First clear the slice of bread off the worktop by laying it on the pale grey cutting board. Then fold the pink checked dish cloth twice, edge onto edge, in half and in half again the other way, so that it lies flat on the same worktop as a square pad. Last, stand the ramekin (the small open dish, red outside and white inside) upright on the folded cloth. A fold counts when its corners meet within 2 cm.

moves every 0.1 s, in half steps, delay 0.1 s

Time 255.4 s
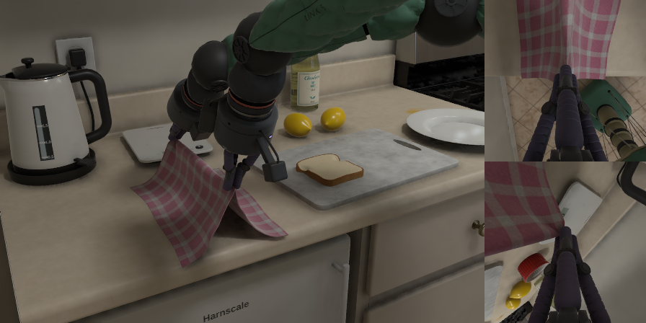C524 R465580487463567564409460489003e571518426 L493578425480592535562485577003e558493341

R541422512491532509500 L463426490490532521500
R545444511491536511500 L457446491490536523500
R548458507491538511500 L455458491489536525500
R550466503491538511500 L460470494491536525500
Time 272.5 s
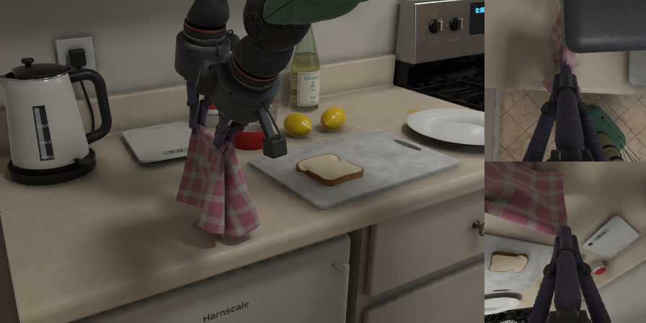C524 R477568452484596523401486492004e574503420 L490566428470578554557469576004e561485332

hold
R504496498 L500496498498502502500
R506492505495508508500 L498486504495510510500
R509486511488516515500 L495476512490520521500
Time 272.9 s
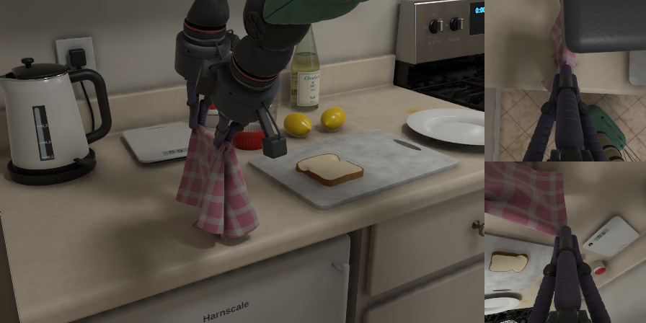C524 R477568452484596523401486493004e574503420 L490566428470579554558470576004e561485333

R514480518482524518500 L494468515485524527500
R516478520482526520500 L496466516485526531500
R514482520480526518500 L494468515485526531500
R508486519482524518500 L494470517485528529500
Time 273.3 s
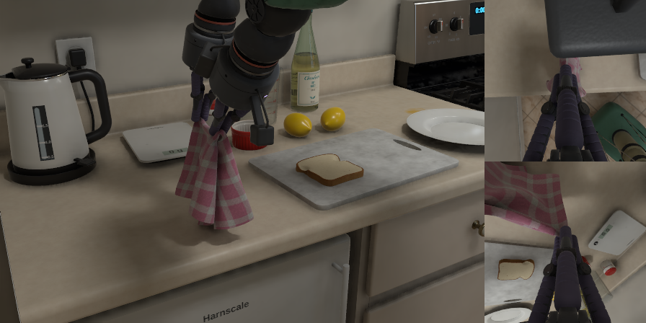C524 R479565456476596516404475509004e581497425 L489561431465578552572486568004e563484335

R504490521480524516500 L490474517483528528500
R502494520482522516500 L490478519483528528500
R502498520482522514500 L492482521483528528500
R502500520482522514500 L490484523483528528500
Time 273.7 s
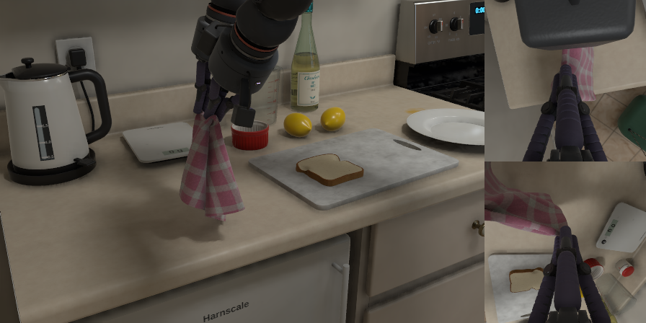C524 R480564460469595509409467526004e584495430 L487557435461577551584507555004e563485338

R502500520481522512500 L488486523483528526500
R504502521481522512500 L486486523481528526500
R502502520481522512500 L488488523481528526500
R502504520483522512500 L488488523481526528500
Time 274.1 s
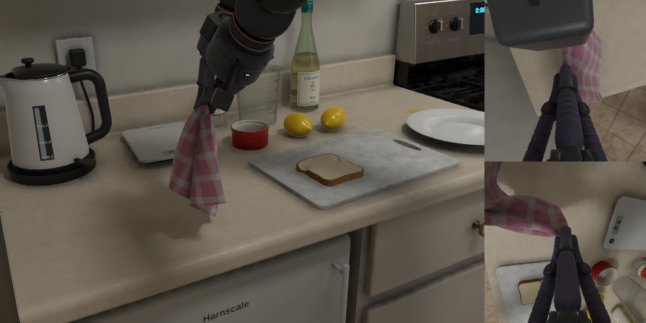C524 R480565464462593503417465542004e587496433 L484555439457576549589526537004e563488343

R500502520483520510500 L488490523481526528500
R500504520481520510500 L488492523481526526500
R498504520481522510500 L486492523481528526500
R498508520481522508500 L483494524479528526500
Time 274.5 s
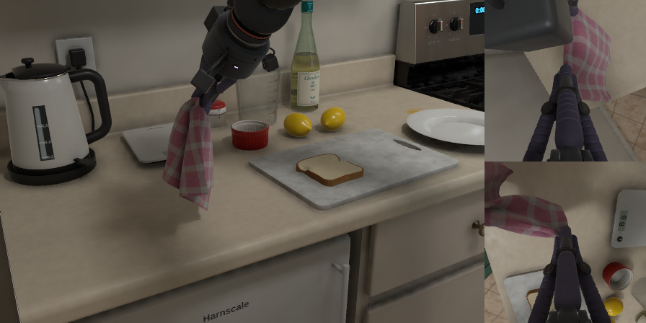C524 R480566468457590498424465555004e588497436 L482554444453574548588543520004e563490346

R498510518481522506500 L483494524479526528500
R496510518481520506500 L485496527479524526500
R496512518481520506500 L485498527479524526500
R496512518481522508500 L485498527477526526500
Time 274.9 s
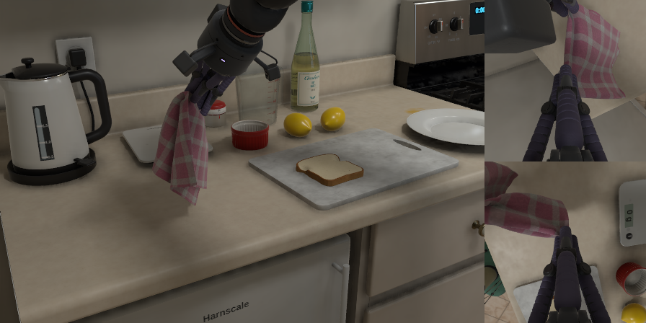C524 R479569472452588493435470570004e588501440 L479554449449573546581559497004e562497353

R498514518481522506500 L483496524477526528500
R500512516481520506500 L486496523479524526500
R501506510487514505500 L491494513486516519500
hold
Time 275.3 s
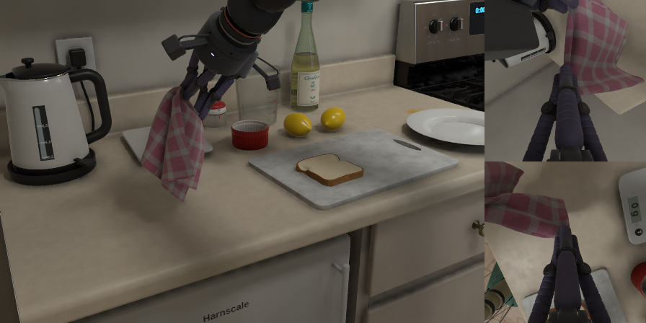C524 R478572475448585490445476580004e588503442 L476555454445571544570568478004e562502357

R502498498
R502496496
hold
hold
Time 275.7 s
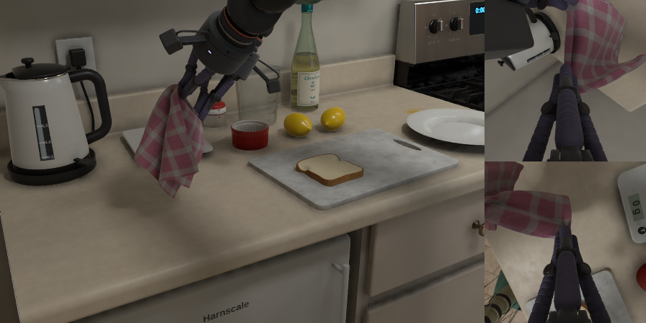C524 R478572476447584489448478582004e588503443 L475554455444570544566570474004e562503358

hold
hold
hold
hold
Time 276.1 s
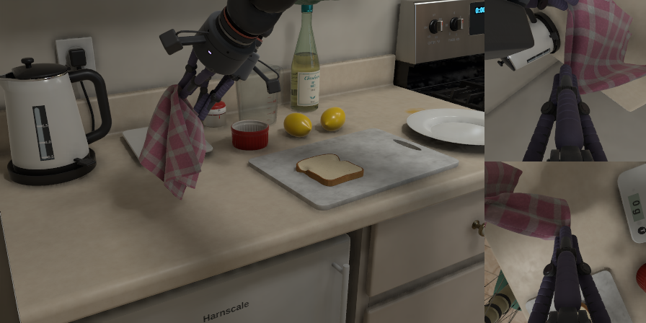C524 R478572476447584489448478582004e588503443 L475555455444570544566570474004e562503358

hold
L502496496
hold
hold
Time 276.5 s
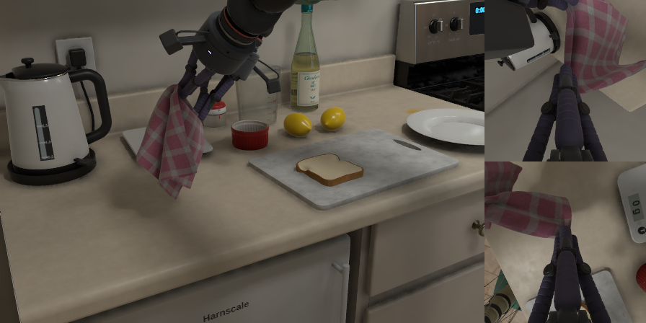C524 R478572476447584489448478582004e588503443 L475555455444570544566570474004e562503358

hold
hold
hold
hold
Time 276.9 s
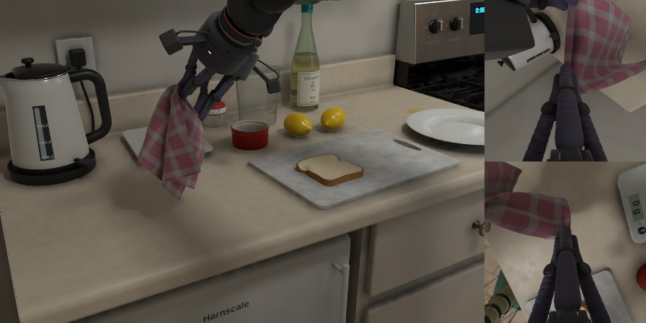C524 R478572476447584489448478582004e588503443 L475555455444570544566570474004e562503358

hold
hold
hold
hold
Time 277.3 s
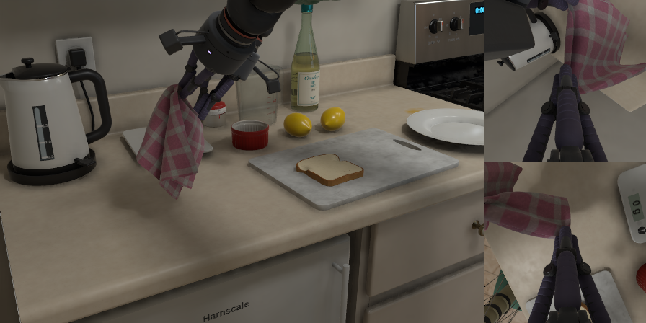C524 R478572476447584489448478582004e588503443 L475555455444570544566570474004e562503358

hold
hold
hold
hold
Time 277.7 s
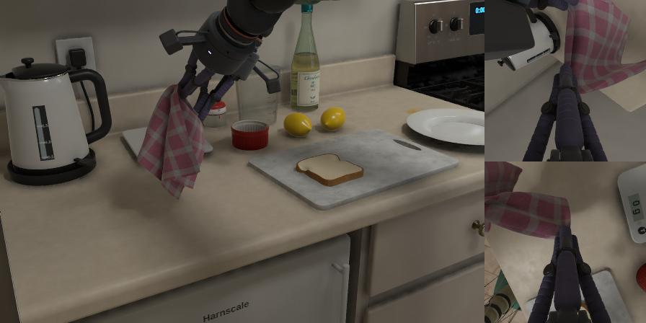C524 R478572476447584489448478582004e588503443 L475555455444570544566570474004e562503358

hold
hold
hold
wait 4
R516496486496496496500 L518494486501494486500
